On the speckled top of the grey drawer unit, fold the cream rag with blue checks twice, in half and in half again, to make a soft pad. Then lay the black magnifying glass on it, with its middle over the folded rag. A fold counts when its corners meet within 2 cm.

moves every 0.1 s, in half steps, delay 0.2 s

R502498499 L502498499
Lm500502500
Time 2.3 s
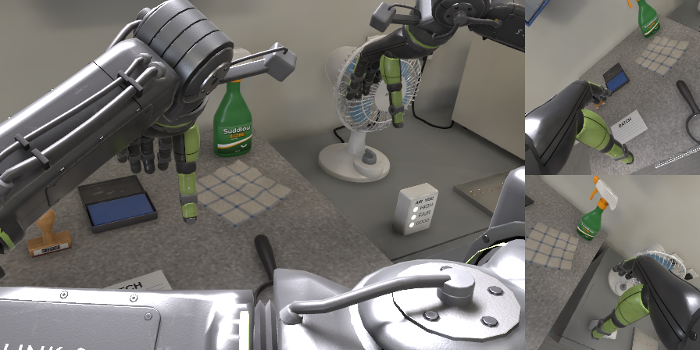C532 R548581438501600499456501590096t515488623i521606624m504606625r487607622l472604602e633552416 L475580375500600500545500410096t515512623i521394624m504394625r487393622l472396602e444555293

Li498500500m500519499r500511501l500502501
Li496500500m500544485r500542494l502524507
Li495500500m501555462r502564467l506554496
Lm502542456r503552448l507561468
Li498500500m502518468r502524456l504538454
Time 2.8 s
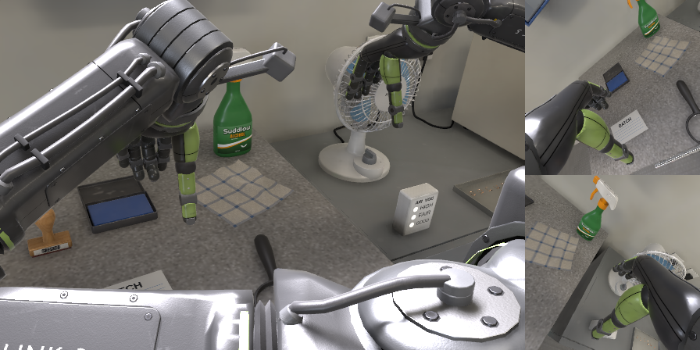C532 R548581438501600499456501590096t515488623i521606624m504606625r487607622l472604602e633552416 L475580375500600500545500410086t515512623i518395624m504427618r487422620l473410608e444555293

Lm501504487l502512463
Lm500501494r500500495l500500483
Lm500500496r500499495l501500494
Rm500498500 Lr500499496
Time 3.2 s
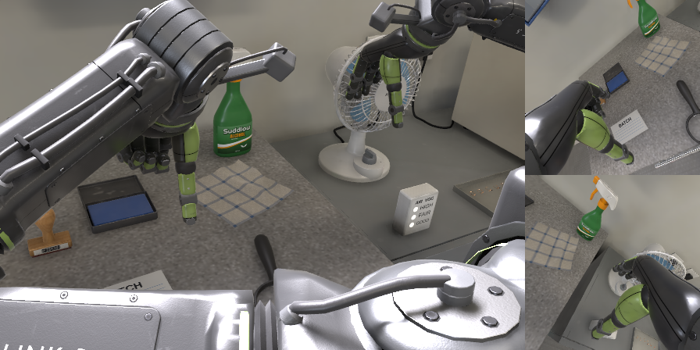C532 R548581438501600499456501590096t515488623i521606624m504606625r487607622l472604602e633552416 L475580375500600500545500410072t515512623i516395624m506456578r490460570l478461563e444555293

Ri498500500m500481499r500489501l500498501
Ri496500500m500456485r500458494l502476507
Ri495500500m502445462r502436467l506446496
Rm502458456r503449447l507439468
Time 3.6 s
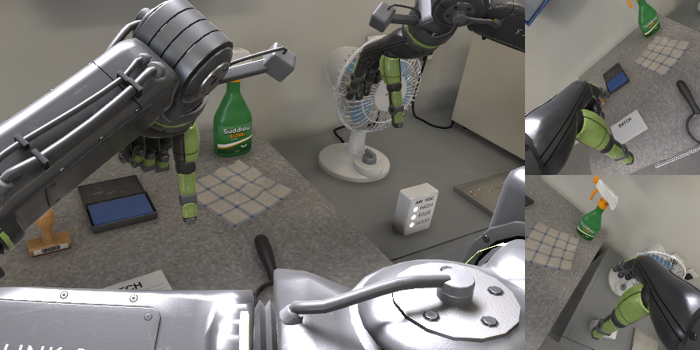C532 R548581438501600499456501590096t515488623i520606624m504594625r487600622l472603603e633552416 L475580375500600500545500410072t515512623i516395624m506456575r490460567l479461559e444555293

Ri498500500m502482468r502476456l504462454
Rl502488463
Rm500499494l500500483
Rt500501500i500499500m500500496r500501495l501500494 Lt500499500i500501500
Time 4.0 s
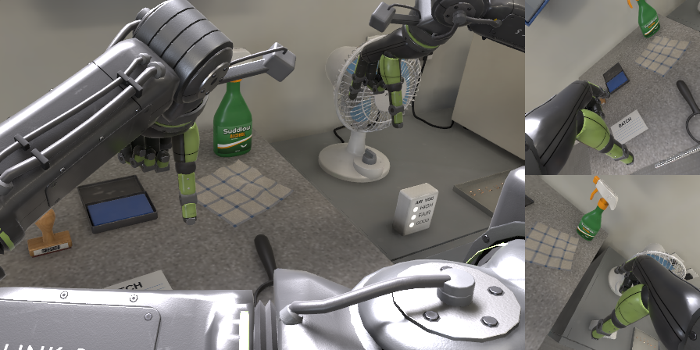C532 R548581438501600499456501590071t515488623i516604624m506544580r490540572l478538570e633552416 L475580375500600500545500410072t515512623i516395624m506456575r490460567l479461559e444555293

R500502500502496499500t500511501i500489501 L505500503t500488501i500511501
R495506504503490498500t500514501i500488501 L508506514502502496500t500488501i500512501
R489512511505482496500t500515501i500485501 L512514526502504493500t500485501i500515501
R482518516508476494500t500513500i500486500 L515520536504506492500t500487500i500514500
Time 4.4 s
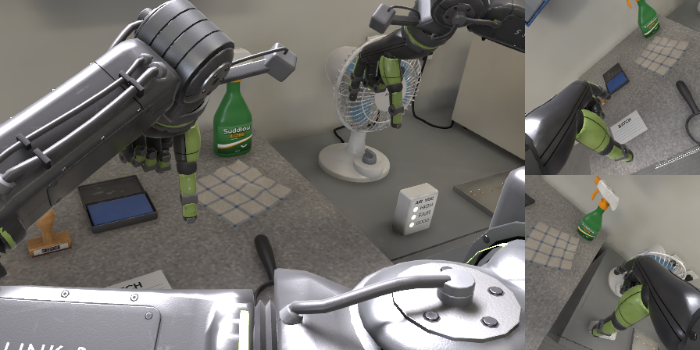C532 R547581438502600500455501589062t515494624i516598625m506544575r490540567l479539559e633552416 L475580376500600501544500410062t515506624i516402625m506456575r490460567l479461559e444555293

R479524519511472494500t500513500i500487500 L519522544504508489500t500487500i500514500
R479524519511470494500t500513500i500488500 L520524545504508489500t500487500i500512500
R478524517509468493500t500512500i500488500 L520524545506506488500t500488500i500512500
R478526517509468493500t500510500i500495500 L520526545506506488500t500490500i500505500
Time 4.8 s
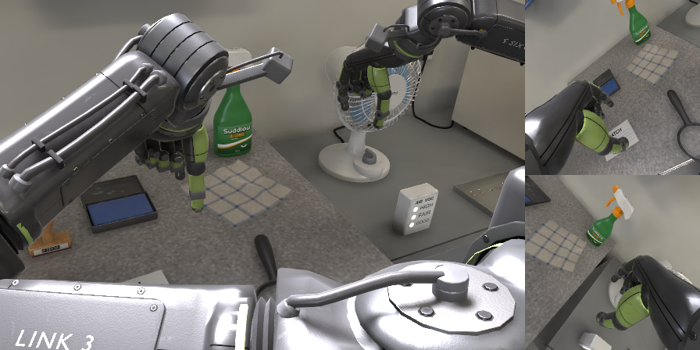C532 R543586442505600506439498579037t515511624i516581625m506544575r490540566l479539559e631554416 L479585385508600502540499408037t515489624i516419625m506456575r490460567l479461559e444558298

R478524517511468494500t500502500i499495500 L518526546506508488500t500497500i500504500
R479524519512470493500t500502500 L520524548505508491500t500498500i499502500
R479526519512470493500t500502499i500496499 L520524545505506491500t500501500i500501500
R478526517511468494500t501516497i502484497m500500497r500500498l500501498 L520526545506506488500t501489498i501511498m500500498r500500498l500499499
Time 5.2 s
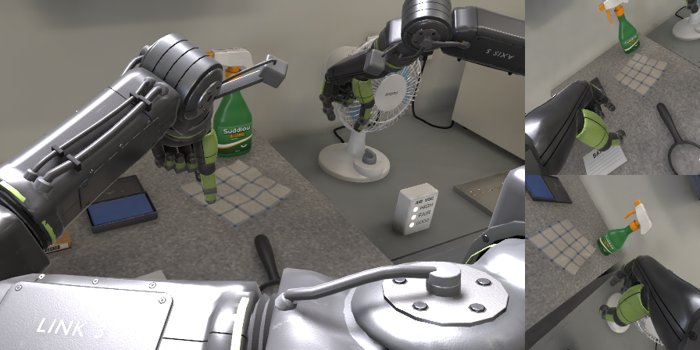C532 R538592447509598515421497561023t515520624i515573625m506544575r490540566l479539559e629556416 L483591395517598505535499406023t515479624i516427625m506456575r490460567l479461559e446563304

R478524517511468494500t500505499i501494499m500500499r500500499l500501500 L518526546506506488500t500499500i500501500m500500499r500500499l500499500
R479524519509470493500t501512497i501488497m500500497r500500497l500500498 L518524546506508488500t501490498i501510498m500500498r500500498l500500499
R477530516508472494500t499493502i498509502m500500502r500500501l500500501e480502500 L518530546504506489500t499503501i499496501m500500501r500500501l500500501
R472540509508476497500e477466503 L517540545504504492500
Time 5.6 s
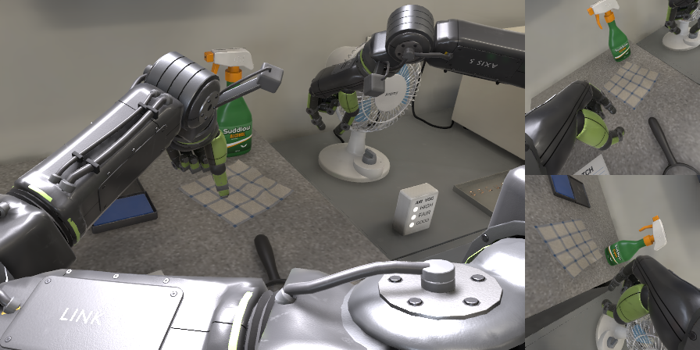C532 R533597451509597524410498544008t516530623i516562624m506544573r490540565l479540558e626558416 L487597404524597507530499405014t516474624i516434624m506456573r490460565l479461559e448568311

R474548505506484498500t499491502i499510502m500500502e474456503 L512548539503504495500t499505501i499494501r500500501
R476550501504492499500e470486501 L507554532
R478550494 L504550525e514524517
R482542494 L505540519e511514514
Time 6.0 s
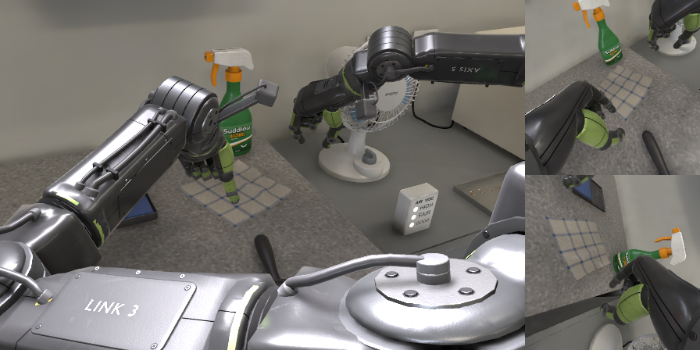C532 R527607454508595531404500526018t515524624i515570625m506544574r490540566l478539559e621553416 L490607415531595508526499403019t515477624i515430625m506456574r490460566l478461560e452573317

R490522497 L503522510
R498510497500500500500 L504512502
hold
hold
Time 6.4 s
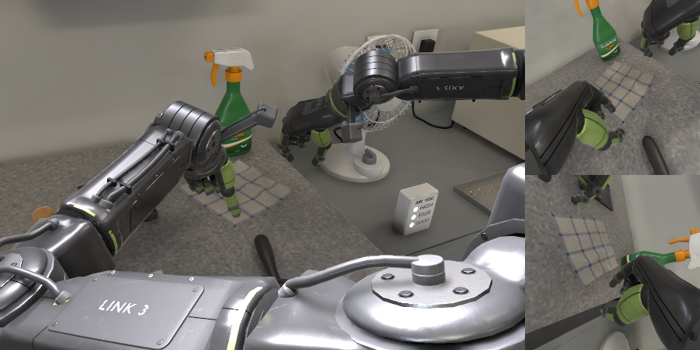C532 R523615454508595531403500526019t515523624i515571625m506544574r490540566l478540559e616556416 L491616419531595508526500403019t515477624i515429625m506456574r490460566l478461560e454576320

hold
hold
L502496499
R503496498 L502494499
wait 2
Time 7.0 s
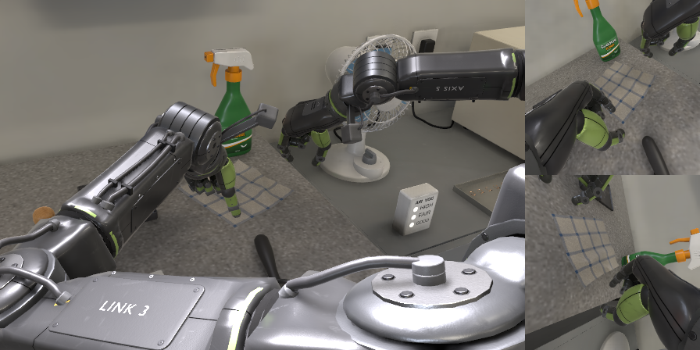C532 R523615453508595531403500526019t515523624i515571625m506544574r490540566l478540559e616556416 L491615419531595508526500403019t515477624i515429625m506456574r490460566l478461560e454576320

hold
R500498497 L502500499
R489506493 L501506507
R480514488500502500500 L502512516502502499500
R472518484 L503518523
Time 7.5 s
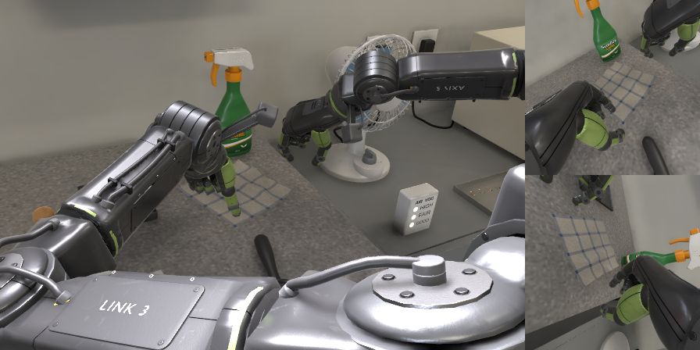C532 R523615453508595531403500526019t515523624i515571625m506544574r490540566l478540559e616556416 L491615419531595508526500403019t515477624i515429625m506456574r490460566l478461560e454576320

R472520484500502500500 L501520524500502500500
R475522484 L502522522
R480524488 L504524518
R488524491 L503524510
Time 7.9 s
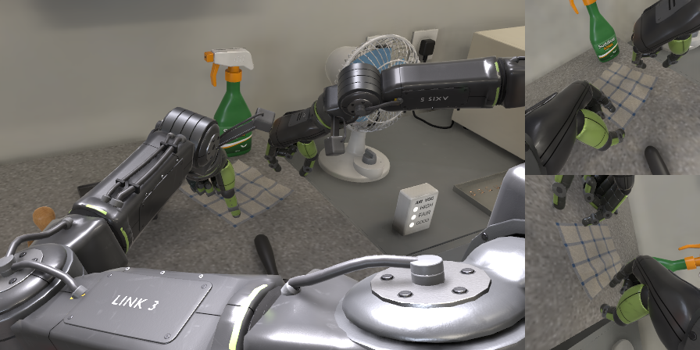C532 R517620450509595531404500527019t515523624i515571625m506544574r490540566l478540559e611558415 L491620424532594508524500403019t515477624i515429625m506456574r490460566l478461560e456578323

R495522497 L504520505
R500514500 L503514500
R502508499500502500500 L504508499
R503504500 L504504499
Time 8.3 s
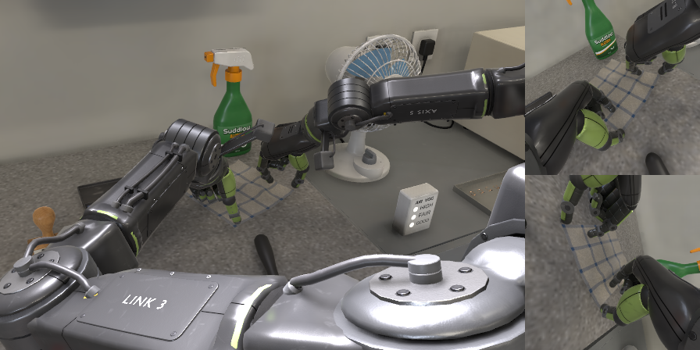C532 R514625449509595531404500527019t515523624i515571625m506544574r490540566l478540559e607561414 L491625427532594508524500403019t515477624i515429625m506456574r490460566l478461560e459581325

R503504500 L504504499
R504504502 L504506499
R503506500 L506506501
R503504500 L504504499
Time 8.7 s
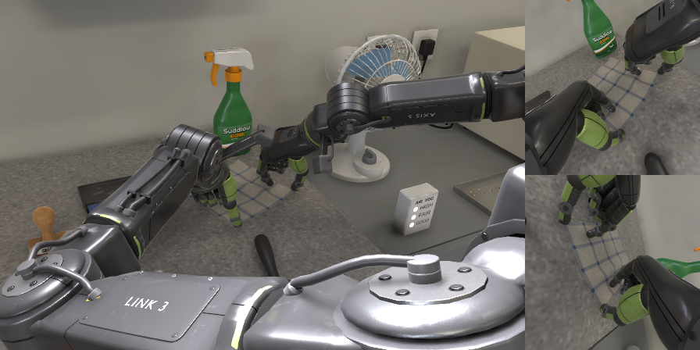C532 R514627449509595531404500528019t515523624i515571625m506544574r490540566l478540559e606562414 L492627427532594508524500403019t515477624i515429625m506456574r490460566l478461560e459581326

R503504500 L504504499
hold
hold
hold
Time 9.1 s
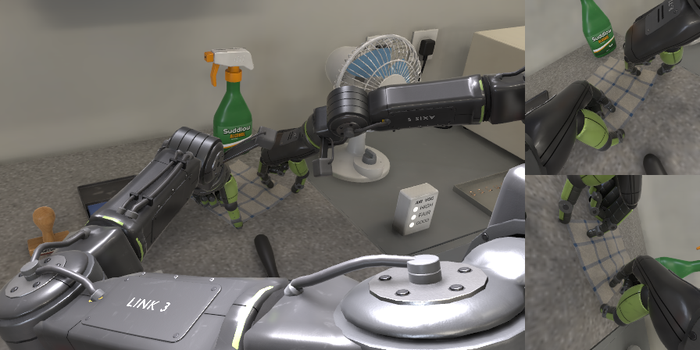C532 R515628450509595531404500528019t515523624i515571625m506544574r490540566l478540559e606563414 L492627427532594508524500403020t515477624i515429625m506456574r490460566l478461560e460582326

hold
R501502502
R501504502 L503506498t501500500
hold
R503506500i499501500 L504508499
Rt501501500
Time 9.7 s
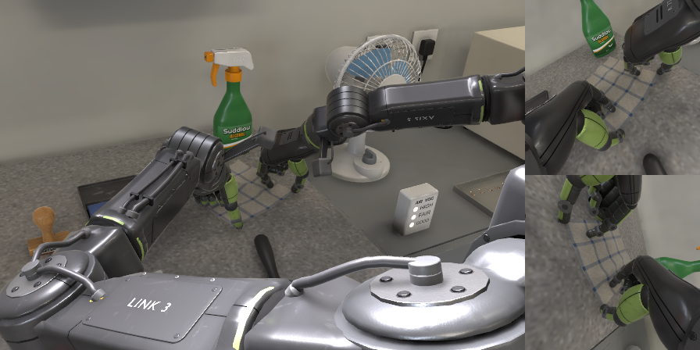C532 R514628450509595531404500528020t515522624i515570625m506544574r490540566l478540559e606563414 L492628427532594508524500403019t515477624i515429625m506456574r490460566l478461560e460582326

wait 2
Lt501500501
L504508499497500500500
R504506502500500497500
Rt502502501
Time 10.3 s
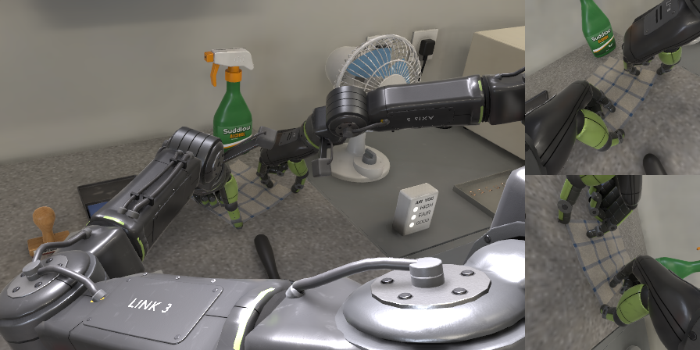C532 R514628450510595531404500528020t514522624i515571625m506544574r490540566l478540559e606563414 L492628427532595508524500403020t515477624i515429625m506456574r490460566l478461560e460582326

R504508502i500501501 Lt502501500
Rt502502500
Lt502501500
hold
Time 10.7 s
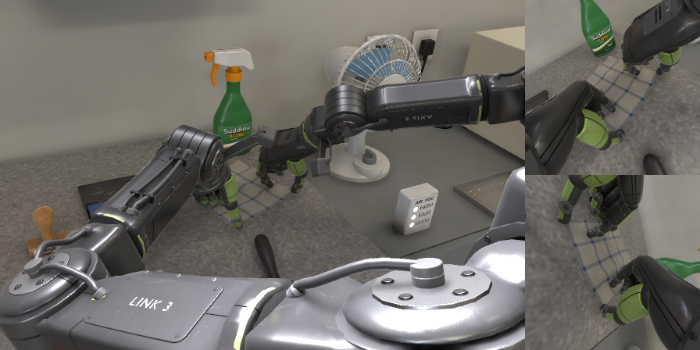C532 R514628450511594531404502528020t515523625i515571626m506544574r490540566l478540559e605563414 L492628427532595507524499403019t515477624i515429625m506456574r490460566l478461560e460582327

R506508501 L503506498
Rt501507500i500494500 Lt500495500i499504500
R501508502499500498500t500506500 L503506500i500504500
R500508503t500506500i500493500 L502508503
R500508503t500506500i501492500 L502508503t499495500i500505500
R501508502t500505500i501492500 L502508503i500504500
